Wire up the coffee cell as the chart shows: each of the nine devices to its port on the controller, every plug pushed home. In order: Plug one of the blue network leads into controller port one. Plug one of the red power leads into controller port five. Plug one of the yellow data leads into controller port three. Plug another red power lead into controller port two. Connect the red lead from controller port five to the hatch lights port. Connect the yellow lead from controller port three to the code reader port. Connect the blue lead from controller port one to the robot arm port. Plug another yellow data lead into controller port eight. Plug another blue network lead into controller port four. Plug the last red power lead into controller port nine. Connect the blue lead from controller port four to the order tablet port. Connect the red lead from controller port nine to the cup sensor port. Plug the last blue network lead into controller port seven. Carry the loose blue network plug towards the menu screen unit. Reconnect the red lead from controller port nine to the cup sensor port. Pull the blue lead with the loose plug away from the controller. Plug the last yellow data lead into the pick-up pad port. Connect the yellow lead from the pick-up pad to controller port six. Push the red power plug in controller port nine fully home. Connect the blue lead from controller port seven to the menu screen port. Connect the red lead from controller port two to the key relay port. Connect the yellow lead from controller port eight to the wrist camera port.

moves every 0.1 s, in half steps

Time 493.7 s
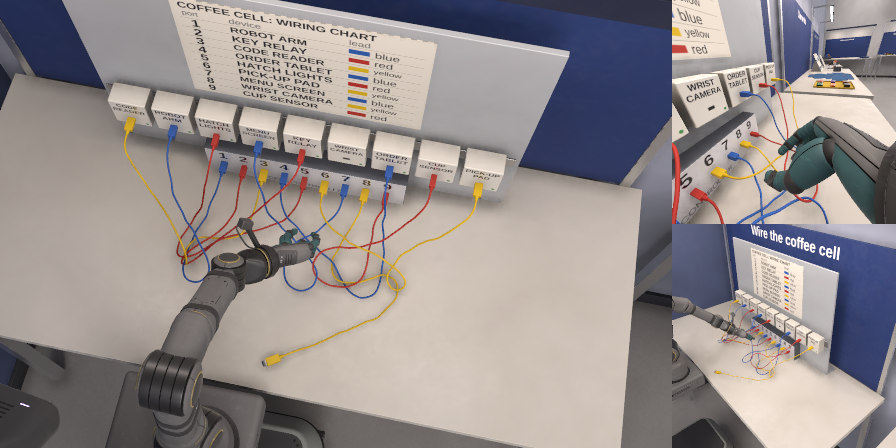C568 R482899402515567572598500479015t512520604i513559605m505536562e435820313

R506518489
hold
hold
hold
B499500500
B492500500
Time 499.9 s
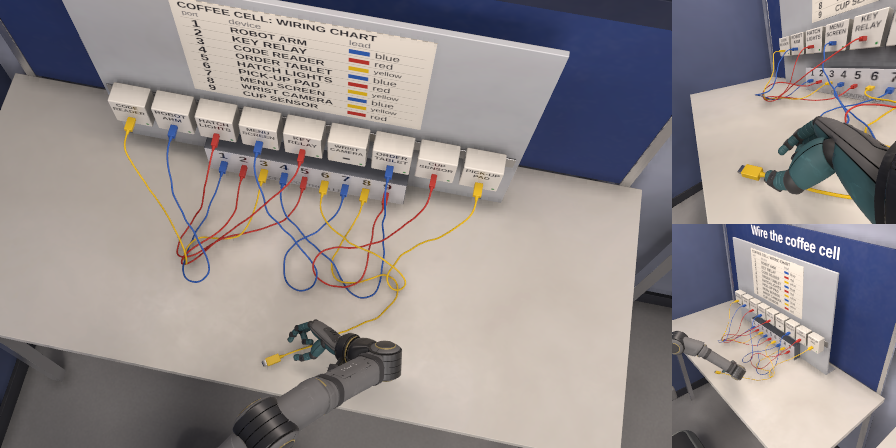C568 R476926351427564476468500595015t512520604i513559605m505536562e468854300

R443528482498492499500e488482499
R454534485499492502500
R470536490
R485532493
R492524497
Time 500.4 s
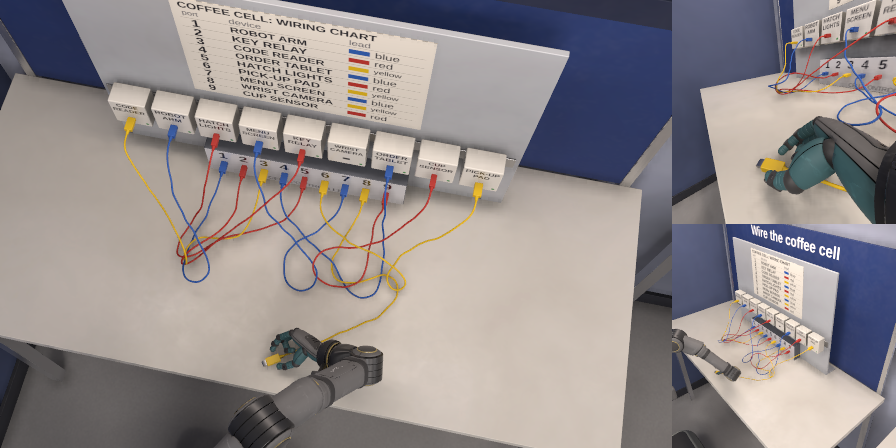C568 R467933348428564472464500593015t512520604i513559605m505536562e467853301

R496514499
hold
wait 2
Rt500504500i500496500
hold
Rt499504500
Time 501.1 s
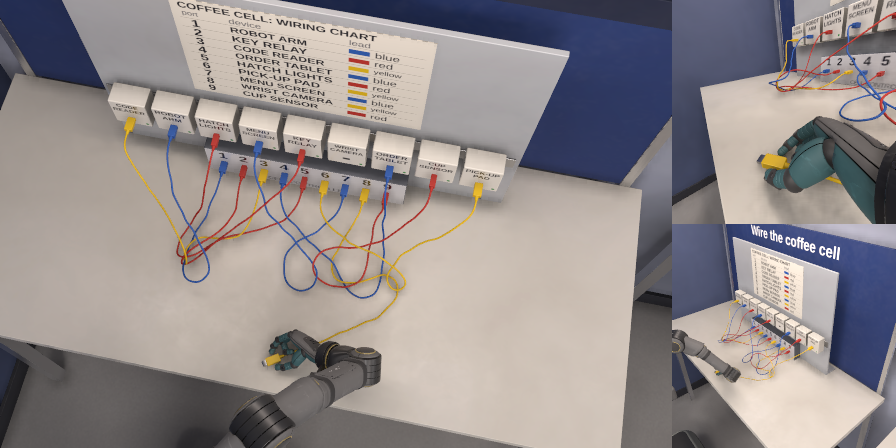C568 R467934348428564472464501593011t514522604i513557605m505536562e467854301

Rt499504500i499496500
Ri500496500
Rt499504500i500496500
Rt499504500i500495500
Rt499502499i500497499
Rt500508497i501491497m500500498
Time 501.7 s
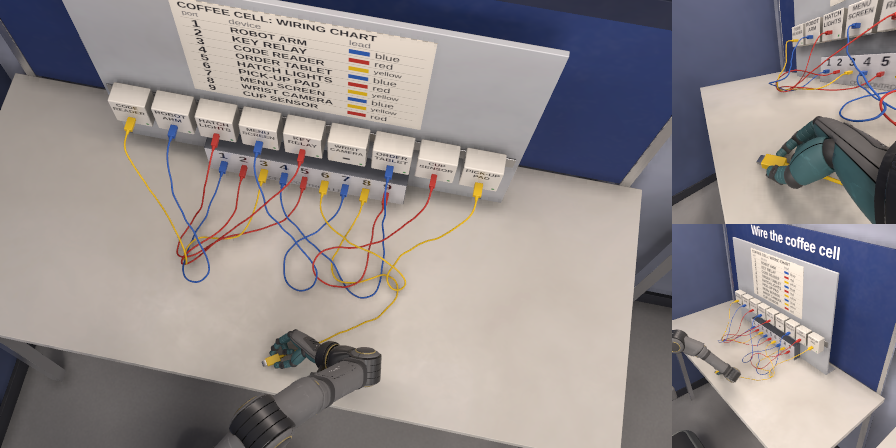C568 R467934348428564472464500593006t513526604i513553605m505536562e467854301

Rt501514495i502486495m500500497
Rt501515495i502486495
Rm500500497
hold
Rm500500497
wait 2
R511472506501502498500m500500498
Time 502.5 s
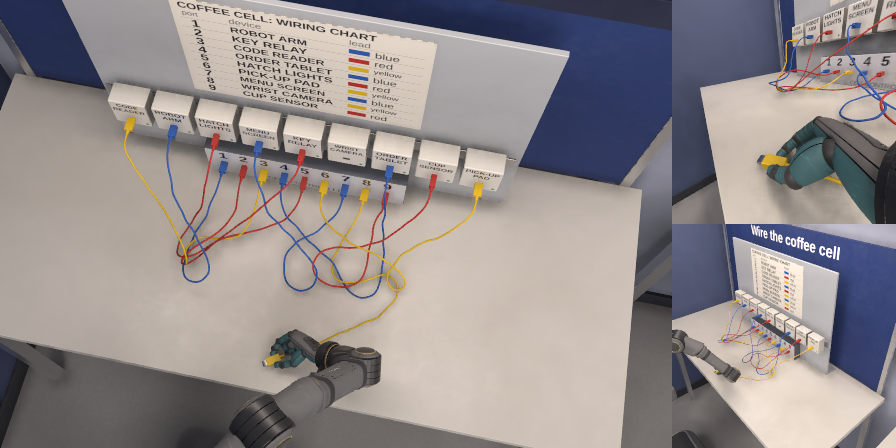C568 R467934348428564472464500593004t513527604i513552605m505536556e467854301

R519444512501506498500
R524424521501518498500t501512496i502488496m500500498
R522424527500532500500t500507498i501493498m500501498
R518440532500542500500t500506499i501494499
R513454533500548500500i501494498
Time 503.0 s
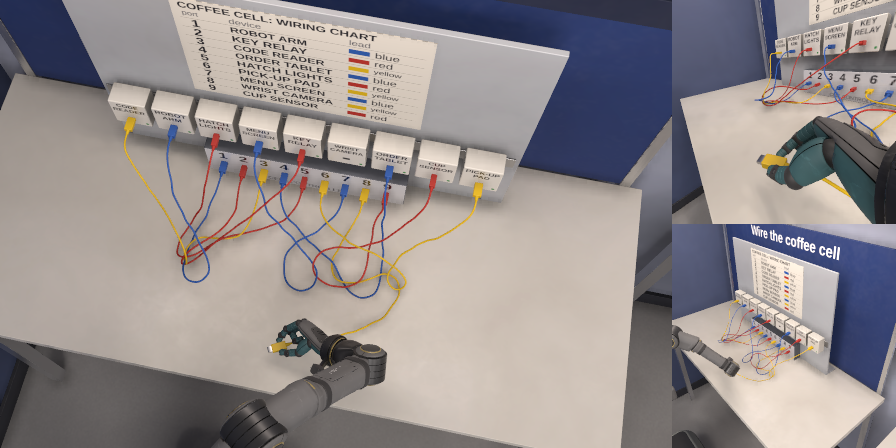C568 R471922352426565484479500598006t513527604i513552605m505537553e464846297

R508466532500548500500
R506472532500548500500
R506474532500548500500
R504476531500548500500
R504476531500548500500
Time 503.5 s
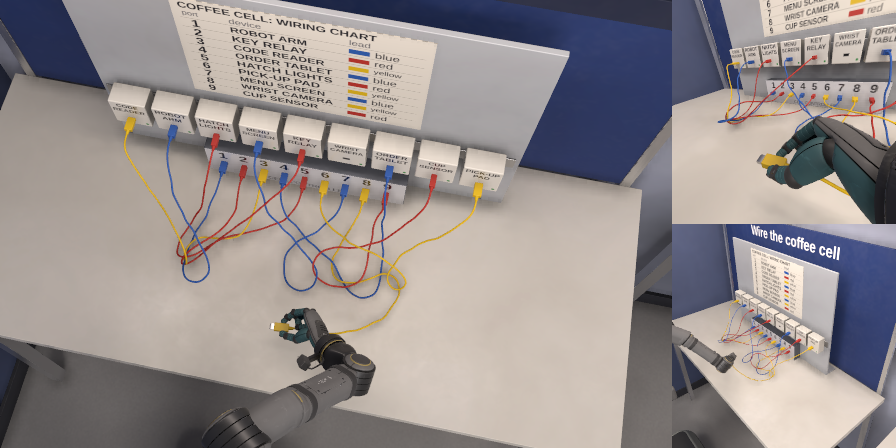C568 R472915360425565510514500599006t513527604i513552605m505538553e458837293

R504476531500548500500
R504474531500548500500
R504474531500548500500
R503474532500548500500
R503476532500546500500
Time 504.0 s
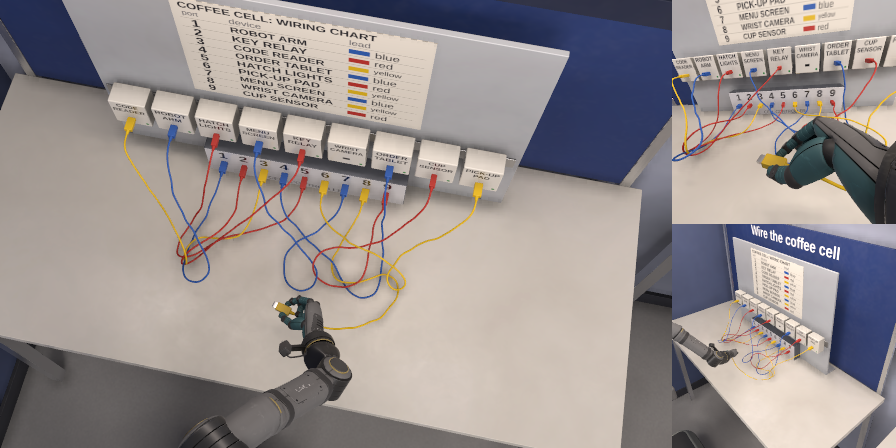C568 R473910368433565536548500588006t513527605i513552605m505538553e450830288

R503480525500540500500
R501484518500530500500
R500490510501518498500
R501496506
hold
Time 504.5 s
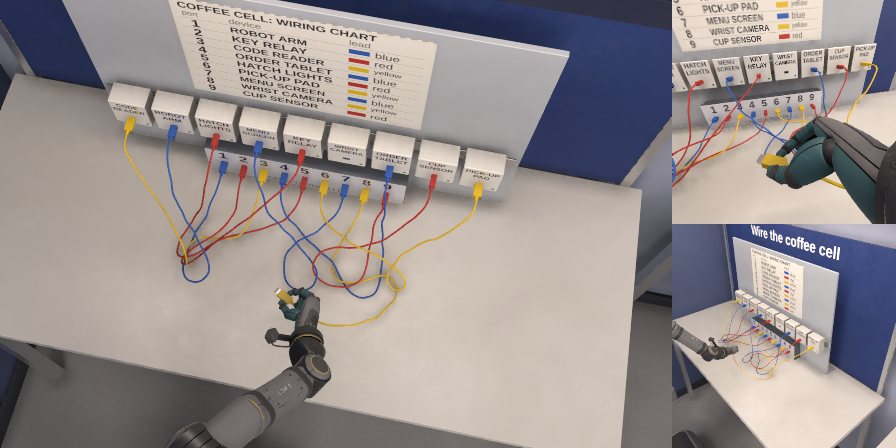C568 R474907372442565549565500576006t513527605i513552605m505538553e445827286

hold
hold
hold
B506496500
B517489500
B530481500
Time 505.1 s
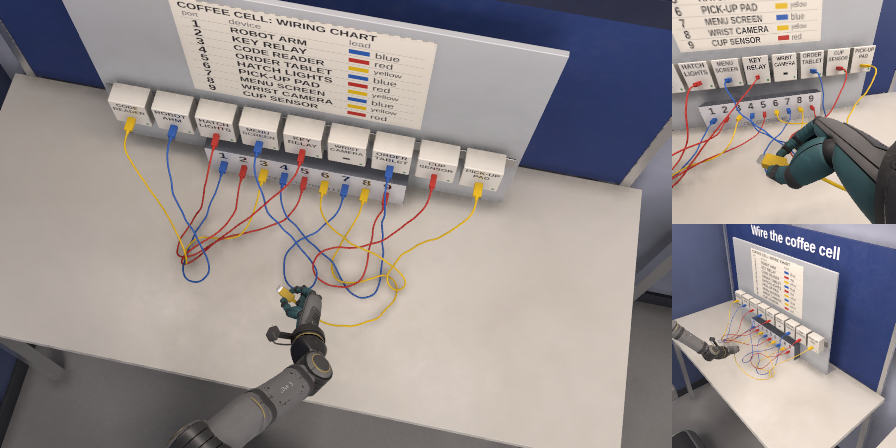C568 R476907374442565550565499576006t513527605i513552605m505538553e447827288

R505502506499500502500 B540475500
B545472500
R502500501 B544472501
B538476501
B527482500
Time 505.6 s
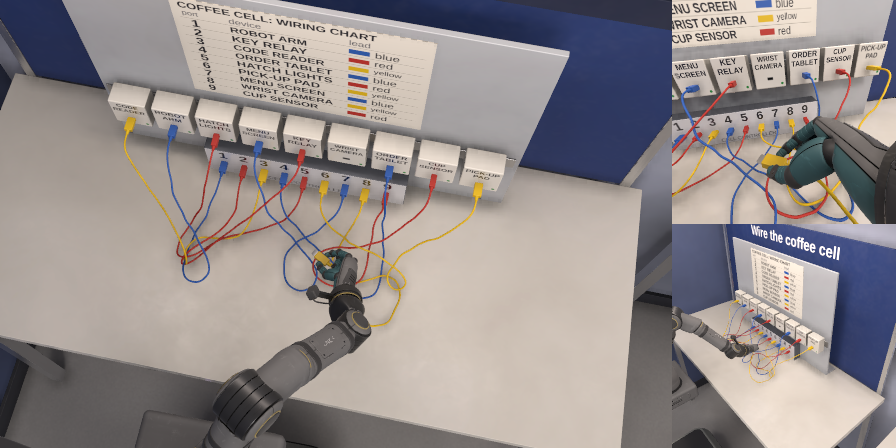C568 R494907394442565549565500576006t513527605i513552605m505538553e465827307

B514491500
hold
hold
hold
hold
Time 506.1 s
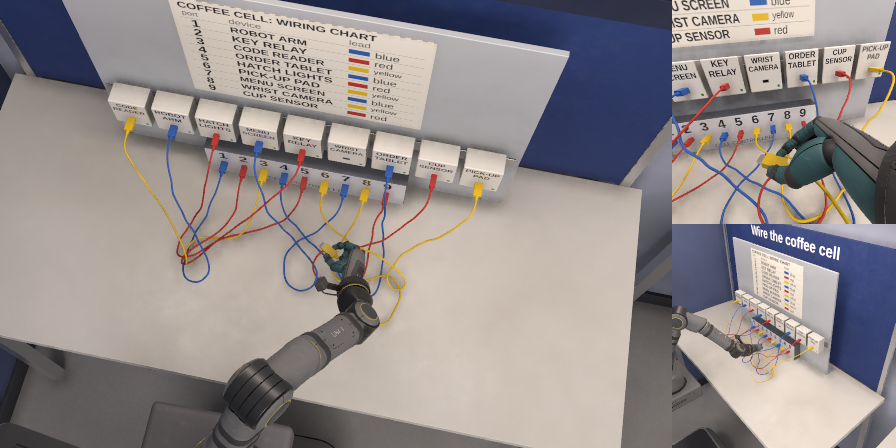C568 R496907396442565549565500576006t513527605i513552605m505538553e468827310

R500494500500510500500
R497488500500520500500
R496482499500532500500
R496478499500540500500
R496476499500544500500
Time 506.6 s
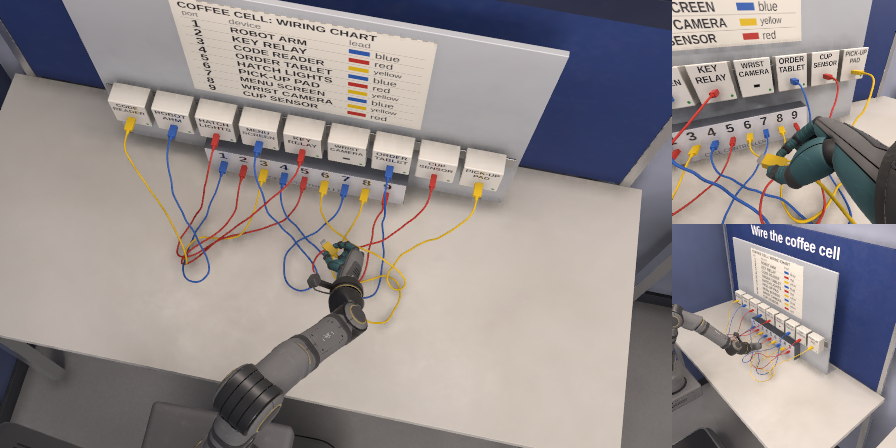C568 R496904397450565558576500565006t513527605i513552605m505538553e463824307

R494476498500546500500
R494478498500546500500
R494478498500546500500
R494480498500544500500
R493480500500540500500
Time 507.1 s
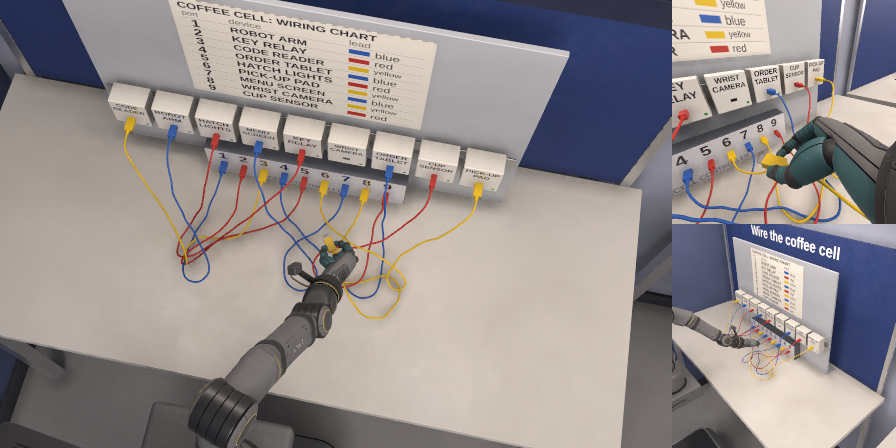C568 R496899397472564571593499537006t513527605i513552605m505538553e454821301

R494480501500538500500
R494480501500538500500t502507498i501495499
R494482501499540502500
R494480501499542502500t501508497i501494498
R496480505499544502500t500506498
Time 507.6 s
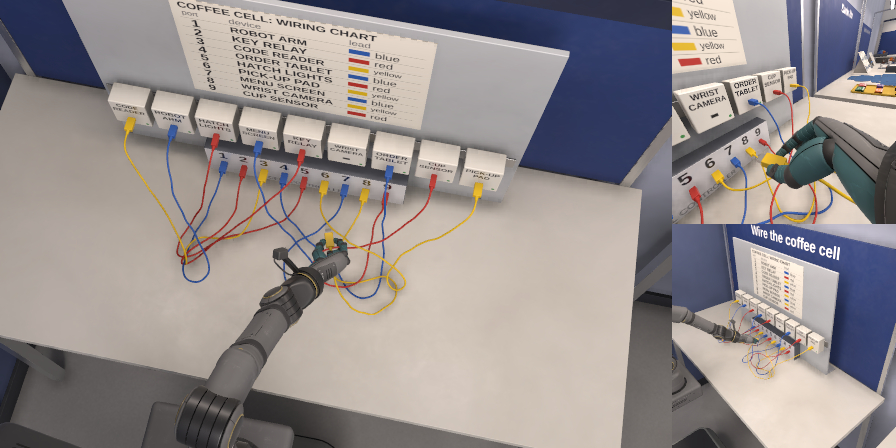C568 R495895397493564577600499509005t514527604i513553605m505538553e450820299

R499480517499546502500t500506498i501492498
R503482535499544502500i501493499
R510486569499536502500m500500501
R517492599499524502500
R524494617t500507498i501492497
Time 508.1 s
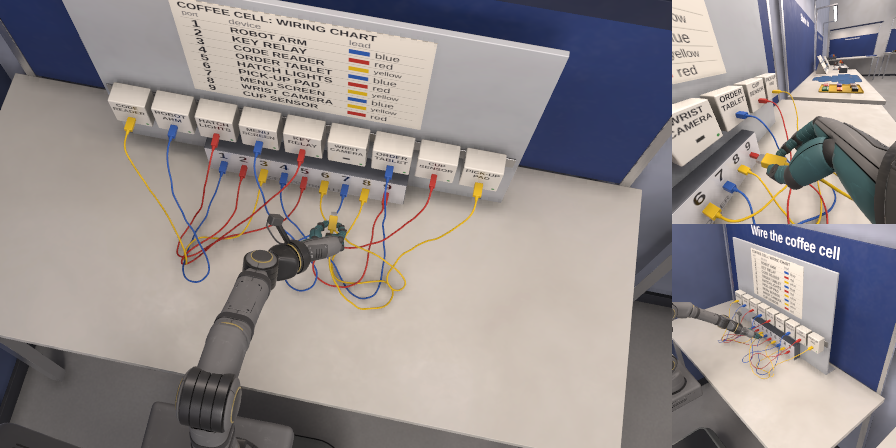C568 R497891407515564575598500481005t514527604i513553606m505537554e449823310

R525494618t500509497i501490496m500500499
R526492604t500511497i501489496
R523492585t501512496i502488496
R517492563501500498500t501514495i502487495e505534549
R511494544t501515495i502486495
